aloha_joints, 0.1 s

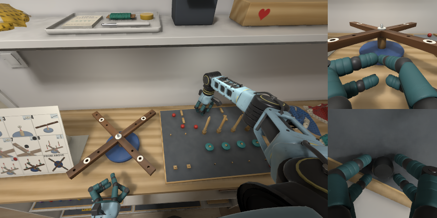R joints 61 48 -66 45 75 -78 -109, 545 -480 31, 0 0 -100, -23 97 0, 34, tips 19 -24 131, 19 26 131, -19 26 131, -19 -26 132. L joints -47 5 -19 119 -11 15 90, 360 73 79, 94 -35 -4, -35 -94 0, 0, tips 1 0 132, 19 -13 105, -19 -13 106, -19 13 105. Torso joints 722. Base. Head -24 46. Camera 126 -35 624, 64 -28 -72, -41 -91 0
[-0.817, 0.093, -0.332, 2.073, -0.195, 0.262, 1.577, 0.00, 0.001, 0.000, 0.132, 0.019, -0.013, 0.105, -0.019, -0.013, 0.106, -0.019, 0.013, 0.105, 1.066, 0.834, -1.144, 0.778, 1.308, -1.365, -1.906, 0.30, 0.019, -0.024, 0.131, 0.019, 0.026, 0.131, -0.019, 0.026, 0.131, -0.019, -0.026, 0.132, 0.722, 0.000, 0.000, 0.000, -0.420, 0.799]

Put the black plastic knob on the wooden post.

[-0.817, 0.093, -0.332, 2.073, -0.195, 0.263, 1.577, 0.00, 0.001, -0.001, 0.132, 0.019, -0.013, 0.105, -0.019, -0.013, 0.106, -0.019, 0.013, 0.106, 1.058, 0.830, -1.144, 0.773, 1.306, -1.353, -1.906, 0.25, 0.019, -0.023, 0.131, 0.019, 0.025, 0.131, -0.019, 0.024, 0.131, -0.019, -0.024, 0.132, 0.722, 0.000, 0.000, 0.000, -0.419, 0.799]
